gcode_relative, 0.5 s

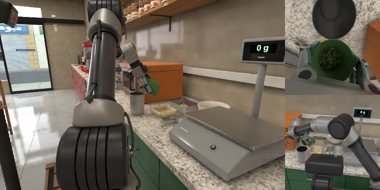R 671 488 1046, 47 -10 -88, 59 77 23, 81. Camera 215 -398 1255, 41 88 -25, 90 -43 -1

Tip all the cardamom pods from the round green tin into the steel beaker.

G91 G1 X0.1 Y-1.9 Z-0.3 A0.0 B0.0 C0.0 S71.7
